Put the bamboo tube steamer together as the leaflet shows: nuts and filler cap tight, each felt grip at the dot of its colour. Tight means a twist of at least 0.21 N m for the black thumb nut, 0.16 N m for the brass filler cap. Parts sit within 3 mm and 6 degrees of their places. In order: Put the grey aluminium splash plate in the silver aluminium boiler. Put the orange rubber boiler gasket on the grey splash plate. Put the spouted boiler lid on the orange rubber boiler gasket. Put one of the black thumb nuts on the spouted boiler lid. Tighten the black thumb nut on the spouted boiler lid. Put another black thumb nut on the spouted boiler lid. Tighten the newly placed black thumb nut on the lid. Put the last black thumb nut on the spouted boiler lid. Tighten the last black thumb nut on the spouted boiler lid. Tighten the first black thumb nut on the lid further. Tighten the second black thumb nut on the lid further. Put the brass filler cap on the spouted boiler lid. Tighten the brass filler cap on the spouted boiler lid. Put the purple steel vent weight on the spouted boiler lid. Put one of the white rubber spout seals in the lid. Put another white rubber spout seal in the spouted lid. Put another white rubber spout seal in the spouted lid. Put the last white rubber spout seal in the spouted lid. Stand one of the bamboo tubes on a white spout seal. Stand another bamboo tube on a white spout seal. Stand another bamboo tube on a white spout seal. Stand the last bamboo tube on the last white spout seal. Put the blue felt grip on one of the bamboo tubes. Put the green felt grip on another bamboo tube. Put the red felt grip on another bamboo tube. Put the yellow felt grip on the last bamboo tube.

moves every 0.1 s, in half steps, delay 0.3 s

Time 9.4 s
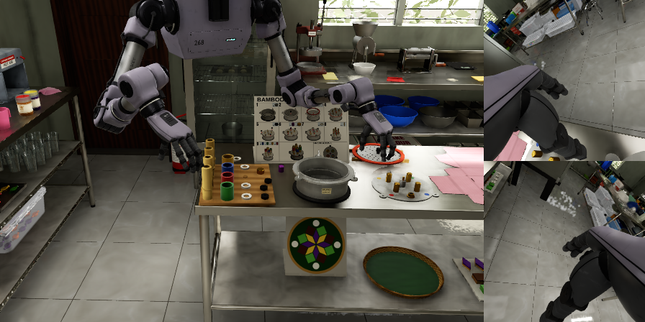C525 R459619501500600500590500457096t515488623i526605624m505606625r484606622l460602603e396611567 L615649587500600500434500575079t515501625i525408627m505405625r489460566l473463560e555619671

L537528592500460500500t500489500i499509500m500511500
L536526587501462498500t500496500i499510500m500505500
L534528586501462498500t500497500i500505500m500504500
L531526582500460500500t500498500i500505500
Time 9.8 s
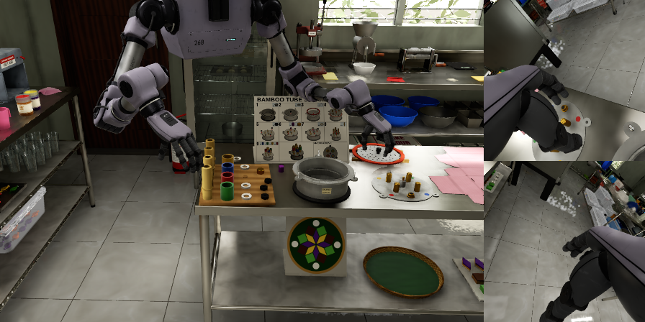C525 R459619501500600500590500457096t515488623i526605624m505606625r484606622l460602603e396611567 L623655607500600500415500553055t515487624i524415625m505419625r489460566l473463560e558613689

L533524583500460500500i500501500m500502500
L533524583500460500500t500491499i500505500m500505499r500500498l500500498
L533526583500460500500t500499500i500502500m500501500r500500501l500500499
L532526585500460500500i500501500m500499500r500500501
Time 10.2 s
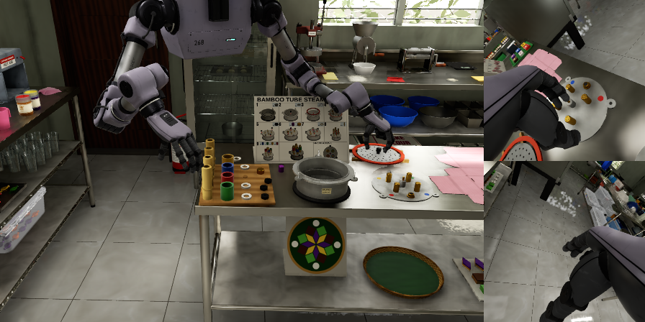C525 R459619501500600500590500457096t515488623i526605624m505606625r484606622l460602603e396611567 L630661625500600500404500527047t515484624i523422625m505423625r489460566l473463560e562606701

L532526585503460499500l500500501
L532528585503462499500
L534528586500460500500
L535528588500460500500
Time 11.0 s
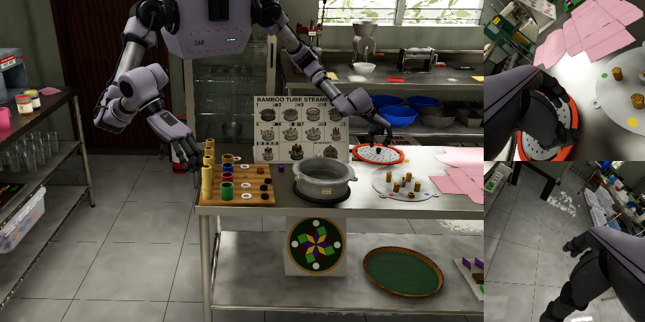C525 R459619501500600500590500457096t515488623i526605624m505606625r484606622l460602603e397611567 L643671658500600499404500474045t515483624i523423625m505423625r489460566l473463560e567595710

L535532593500466500500
L531528582500472500500
L527520569501480498500
L515512540501488498500
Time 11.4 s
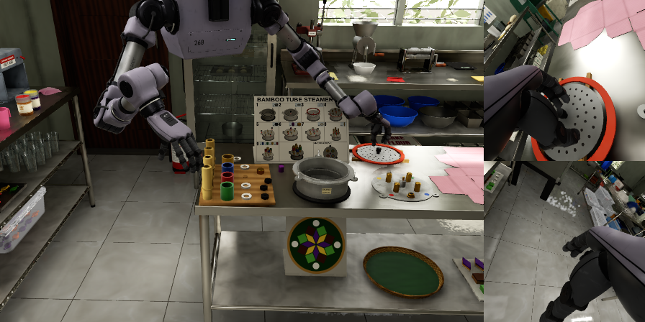C525 R459619501500600500590500457096t515488623i526605624m505606625r484606622l460602603e397611567 L650678679500600500415500448045t515483624i523423625m505423625r489460566l473463560e569593710

hold
L500500500
hold
L500504500
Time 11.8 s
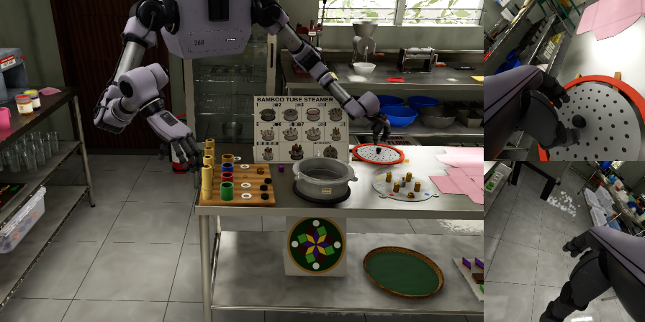C525 R459619501500600500590500457096t515488623i526605624m505606625r484606622l460602603e397611567 L655682691500600499422500437045t515483624i523423625m505423625r489460566l473463560e570594708

L501518498
L500534496
L498542495502500501500
L498540495
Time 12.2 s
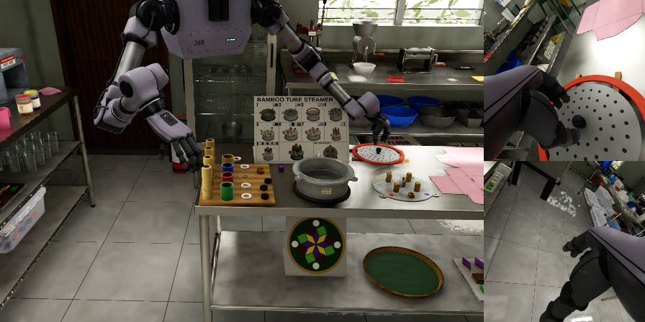C525 R459619501500600500590500457096t515488623i526605624m505606625r484606622l460602603e397611567 L655682691500600500422500438045t515483624i523423625m505423625r489460566l473463560e570595708

L501532498
L500524500
L500514500
L500506500
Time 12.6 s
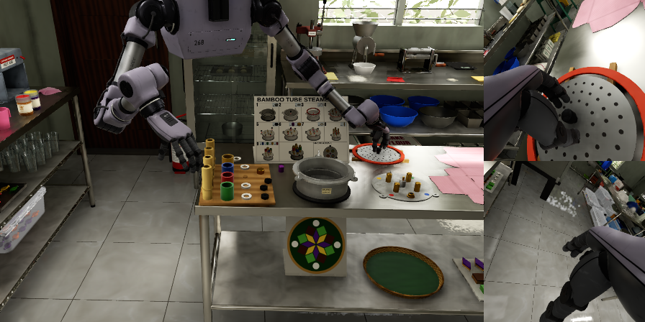C525 R459619501500600500590500457096t515488623i526605624m505606625r484606622l460602603e397611567 L655690690500600500422500437045t515483624i523423625m505423625r489460566l473463560e568602700

hold
hold
L501498503t500498500i500502500m500502500
L500496504t500494500i499505500m500505500
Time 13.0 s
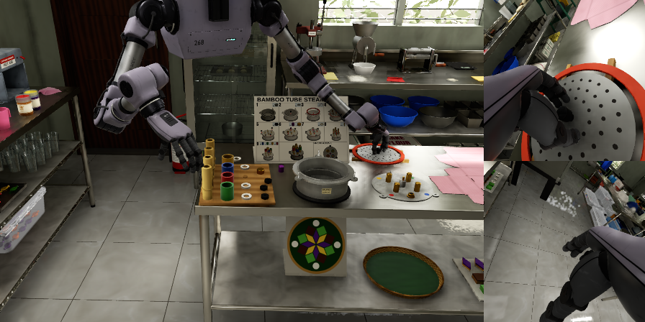C525 R459619501500600500590500457096t515488623i526605624m505606625r484606622l460602603e397611567 L655693690500600500422500438045t515483624i523423625m505423625r489460566l473463560e567604696

Lt500491500i499509500m500508500
Lt500489500i499510500m500510500
Lt500489500i499511500m500511500
L502500501t500490500i499506500m500511500
Lt500496500i499506500m500505500
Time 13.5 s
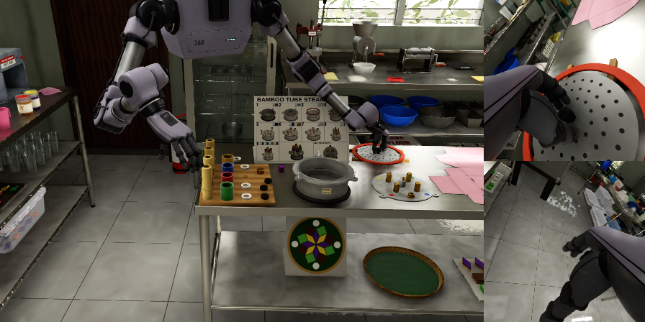C525 R459619501500600500590500457096t515488623i526605624m505606625r484606622l460602603e397611567 L655693691500600501422500438032t515476625i523430626m505429625r489460566l473463560e567604697

Lt500499500i500502500m500500499
Lt501488496i499507498m500503498r500500498l500500499
L500500500t502478492i499511496m500508496r500500497l500500497
L500488500t502476491i499512496m500510496
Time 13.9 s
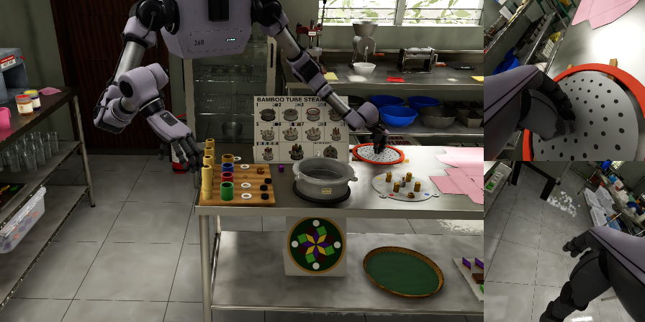C525 R459619501500600500590500457096t515488623i526605624m505606625r484606622l460602603e397611567 L655693691500600500422500438017t515470625i522437626m505439626r489460566l473463560e567604697

L502474501t502482493i499510496m500507497r500500497
L503460504i499511496m500508497r500500497l500500498
L503454504t503480493i499512496m500509496l500500498
L501444503t503478492i499513496m500510496r500500497l500500498
L500442500t503477491i499514495l500500498
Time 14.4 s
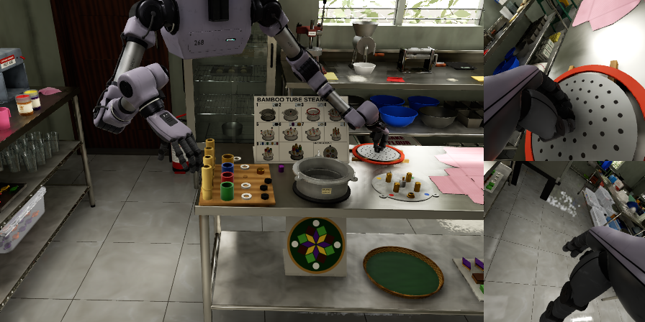C525 R459619501500600500590500457096t515488623i526605624m505606625r484606622l460602603e397611567 L655689691500600501422500437014t515467624i522438626m505439625r489460563l473463557e568601702

L500460500r500499497l500499498
Lt503478492r500499497l500499498
L499498497i499513495l500499498
hold
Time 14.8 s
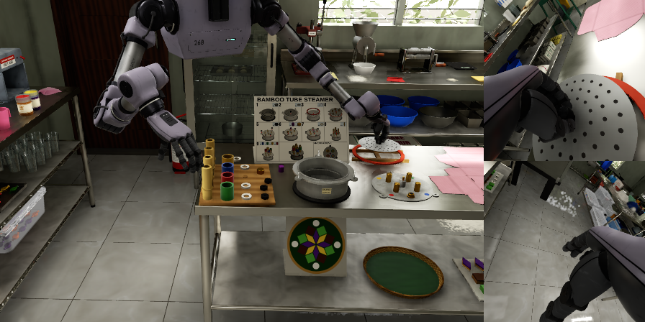C525 R459619501500600500590500457096t515488623i526605624m505606625r484606622l460602603e397611567 L655678691500600501422501438014t515467624i522438626m505440625r489460559l473463554e571591710

Lt503479493i499512496m500509496r500499499l500499499 B501499500
B508495499
B521488497
Lt503480493r500499500l500499499 B534480496
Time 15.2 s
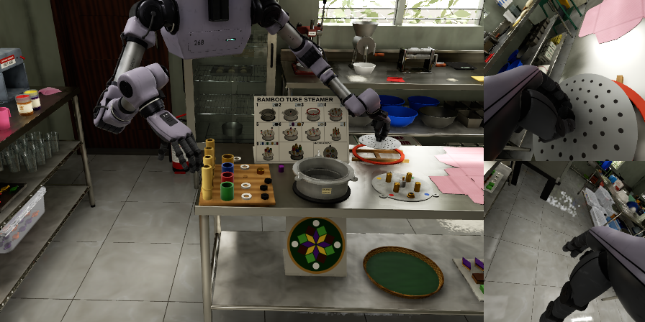C525 R459619501500600500590500457096t515488623i526605624m505606625r484606622l460602603e397611567 L655678691500600500422500438014t515467624i522438625m505440625r488459557l473462552e571591711

B542475495
Lt503481493m500508496 B541475495
Li499512496 B532481496
B518489498
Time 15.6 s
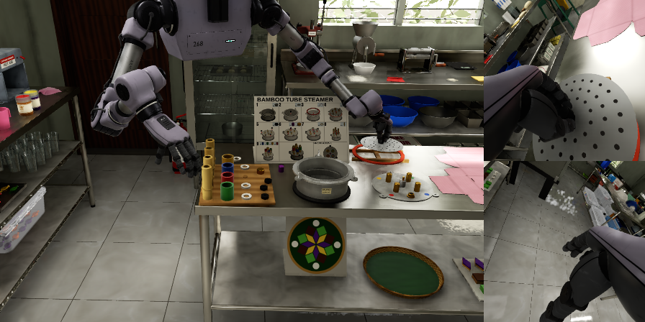C525 R458619490500600500590500456096t515488623i526605624m505606625r484606622l460602603e395611553 L655678678500600500421500438014t515468624i522438626m505440625r488457556l472460551e572591695

hold
hold
hold
hold
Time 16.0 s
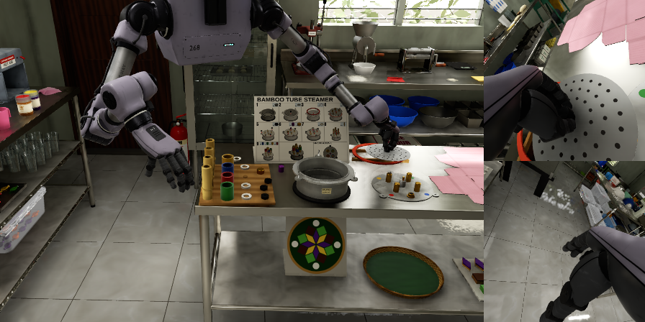C525 R456618476500600500589500455096t515488623i526605624m505606625r484606622l460602603e394611543 L655678661500600500421500439014t515468624i522438625m505440624r488457556l472460551e572591684

hold
hold
hold
L496494498
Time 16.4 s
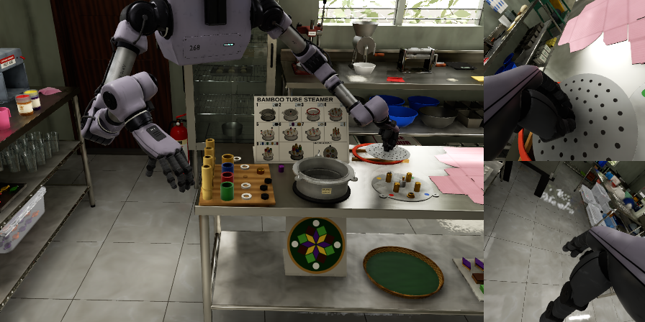C525 R456619477500600500589500455096t515488623i526605624m505606625r484606622l460602603e394611544 L655678663500600500421500439014t515468624i522438626m505440624r488457556l472460551e572591684

L481476488
L460458477
L436456459
L415466446
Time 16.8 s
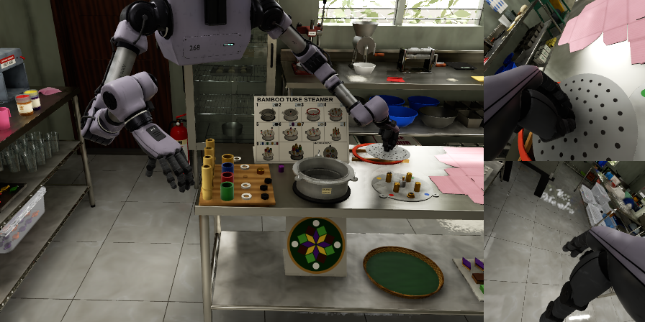C525 R456619477500600500589500455096t515488623i526605624m505606625r484606622l460602603e395611544 L655678663500600500421500439014t515468624i522438626m505440624r488457556l472460551e572590685

L407480440502498501500
L406484439
L406486437
L410486439
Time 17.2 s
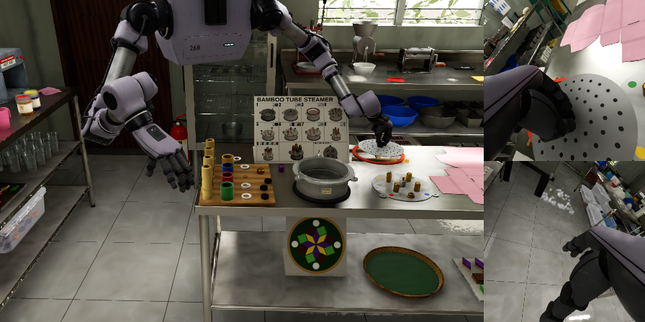C525 R456619477500600500589500455096t515488623i526605624m505606625r484606622l460602603e394611544 L640669654501600501421501439014t515468624i522438626m505440624r488457556l472460551e573580693

L406486434500500500500
L405488436
L405486436
L406486439502500501500
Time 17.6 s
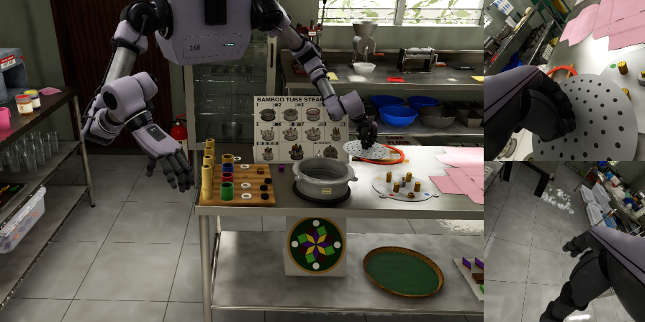C525 R456619477500600500589500455096t515488623i526605624m505606625r484606622l460602603e395611544 L621666641501600502421502438014t515468624i522438626m505440624r488457556l472460551e561593692

L405484441
L405486441501498498500
L406488442
L411496442
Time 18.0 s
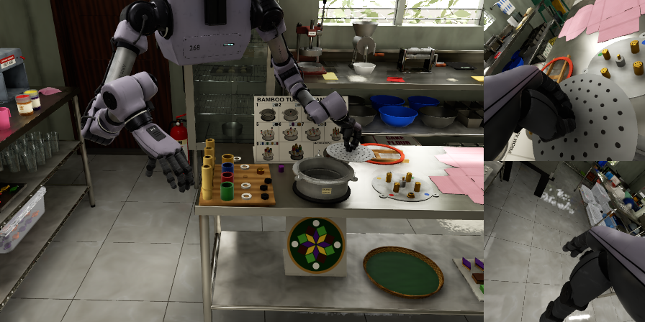C525 R456619477500600500589500455096t515488623i526605624m505606625r484606622l460602603e395611544 L604664629501600502421502438014t515468624i522438625m505440624r488457556l472460551e543609684

L428514453
L448530466
L469542481
L489542494500500500500
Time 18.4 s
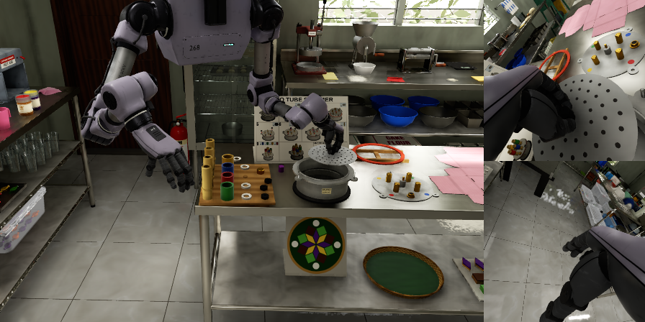C525 R455619477500600500589500455096t515488623i526605624m505606625r484606622l460602603e395611544 L582662615502600503422503437014t515468624i522438625m505440624r488457556l472460551e510622662

L499528502
hold
hold
hold
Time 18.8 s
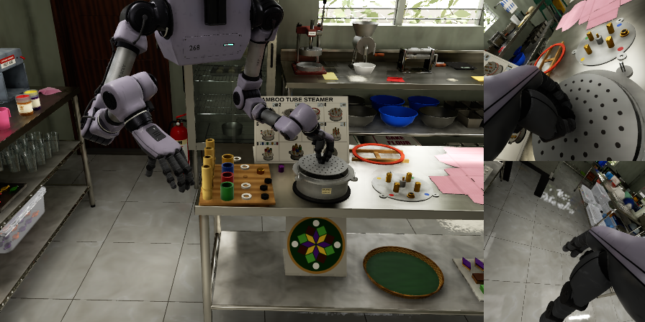C525 R456619477500600500589500455096t515488623i526605624m505606625r484606622l460602603e395611544 L576670612502600503422503437014t516468624i522438625m505440624r488457556l472460551e504622659

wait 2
L503498499
L505498498496500500500
L508502497
L505506498t501480493i499513496
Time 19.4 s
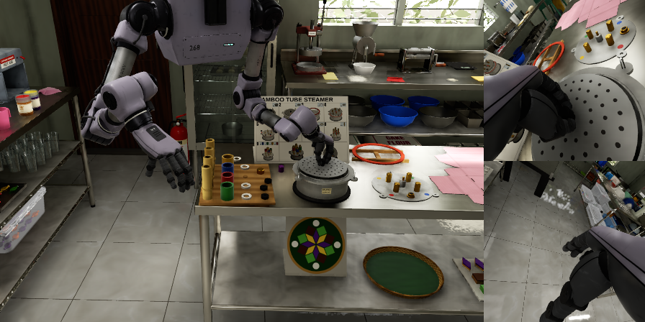C525 R456619477500600500589500455096t515488623i526605624m505606625r484606622l460602603e395611544 L576671612502600503422503437014t516468624i522438625m505440624r488457556l472460551e505622659

L501508498
L501508498
L502510501
L502510501
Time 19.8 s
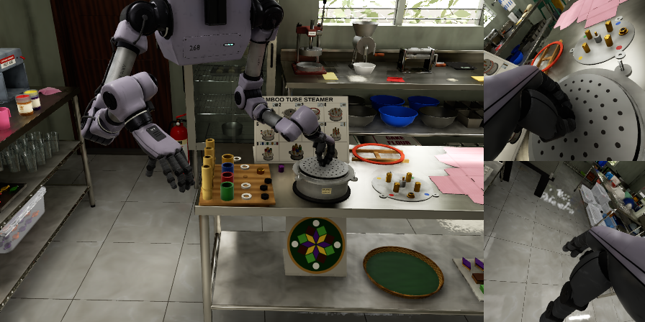C525 R456619477500600500589500455096t515488623i526605624m505606625r484606622l460602603e394611544 L577672612502600501422502437014t515467624i522438626m505440624r488457556l472460551e506622659

L500510500t502481493
L500510500
L500510500498500499500
L500510500
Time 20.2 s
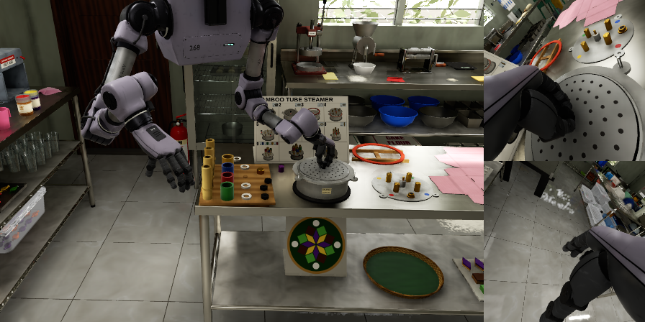C525 R456619477500600500589500455096t515488623i526605624m505606625r484606622l460602603e395611544 L578674612502600501422502437014t515467624i522438626m505440624r488457556l472460551e506622659

L499510502
L499510502
L500510500
L500508500
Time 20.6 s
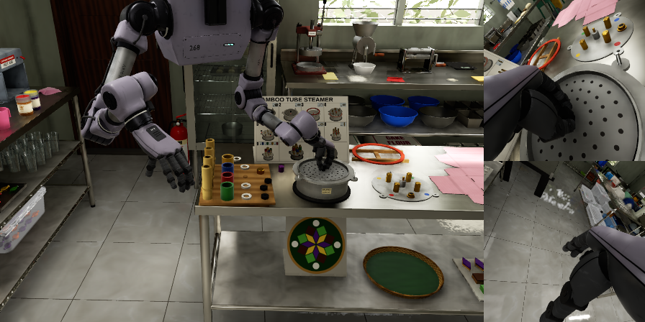C525 R456619477500600500589500455096t515488623i526605624m505606625r484606622l460602603e395611544 L578676612502600500422502437014t515468624i522438626m505440624r488457556l472460551e506622660

L500508500
L500510500t503482494
L500510500
L503508499
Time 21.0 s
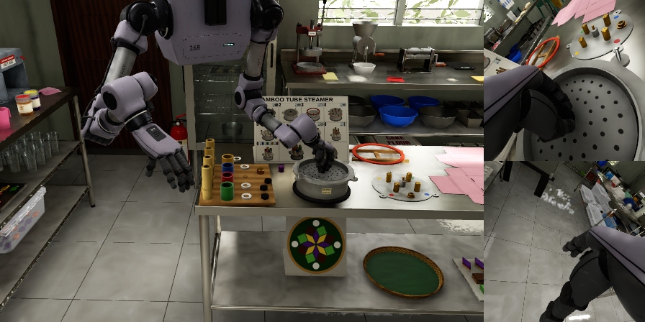C525 R456619477500600500589500455096t515488623i526605624m505606625r484606622l460602603e395611544 L577679612502600500422502437014t515468624i522438626m505440624r488457556l472460551e506622660

L503510499
L500510500
L500510500
L500510500
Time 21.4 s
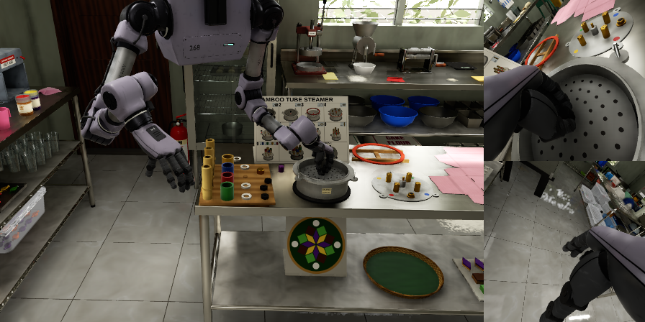C525 R456619477500600500589500455096t515488623i526605624m505606625r484606622l460602603e395611544 L578681612502600500422502437014t515468624i522438626m505440624r488457556l472460551e506622659

hold
L500502500
hold
hold
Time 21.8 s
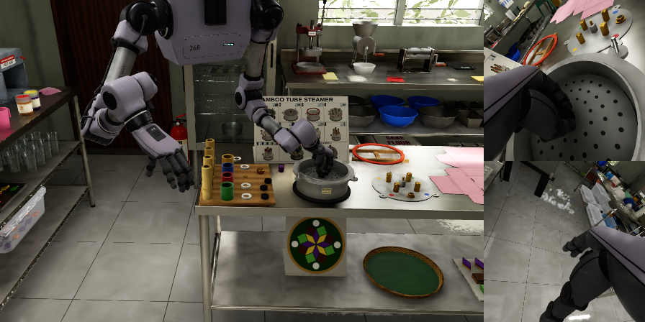C525 R456619477500600500589500455096t515488623i526605624m505606625r484606622l460602603e395611544 L578683612502600500422502437014t515468624i522438626m505440624r488457556l472460551e506622659

hold
Lt501490498i500506498m500504499
Lt499500500i500501500m500501500
Lt500501500i500499500m500499500
hold
Lt500500499i500499500m500499500
Lt500501500i500499500m500499500
Lt500505500i500495500m500495500
Lt500509500i501491499m500489500r500502504l500501504
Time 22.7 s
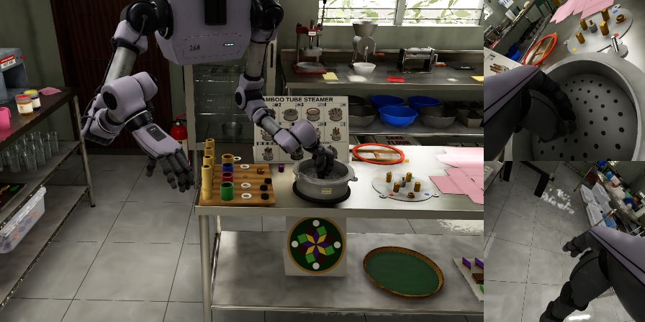C525 R456619477500600500589500455096t515488623i526605624m505606625r484606622l460602603e395611544 L577683612502600500422502437018t515470624i522436626m505438625r488457556l472460551e506622659

Lt500510500i501490499m500488500r500503506l501503505
Li501494500m500492501r500503507l501502506
Lt500503500r500501506l500501505
hold
Ll500500502
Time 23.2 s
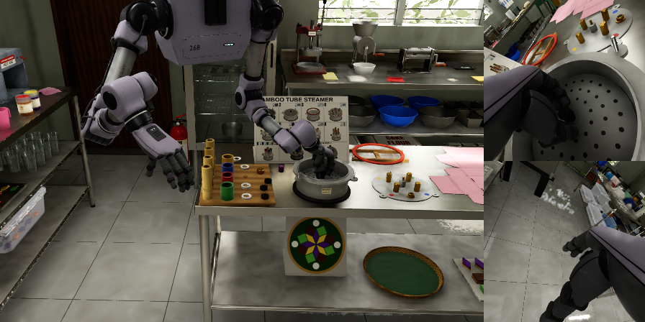C525 R456619477500600500589500455096t515488623i526605624m505606625r484606622l460602603e395611544 L577683612502600500422502437039t515480624i523426625m505426625r489460562l473463555e506622659

L500498500r500500501l500500501
L500486500l500500501
L500470500
L504450502
L510436507500496500500
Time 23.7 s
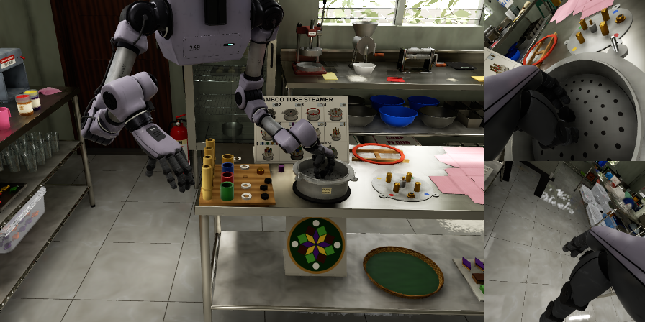C525 R456619477500600500589500455096t515488623i526605624m505606625r484606622l460602603e395611544 L577683612502600500422502437040t515481624i523426626m505425626r489460565l473462559e506622659

L529438522502492501500
L556452543502488501500
L579472560500484500500
L587492566500482500500
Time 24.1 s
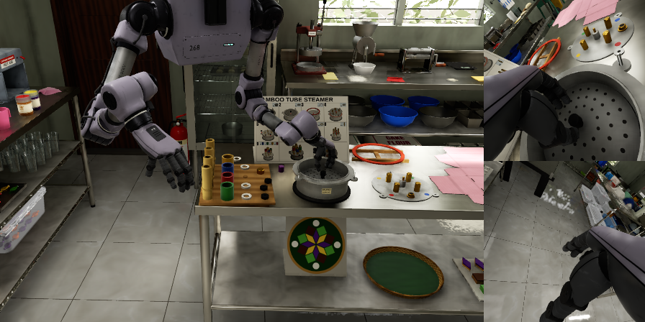C525 R455619477500600500589500455096t515488623i526605624m505606625r484606622l460602603e394611544 L579672613502600500423502436040t515481624i523426626m505425626r489460566l473462560e509622662

L587506566502482501500
L587512566502480501500
L590514570500480500500
L589516572499480502500
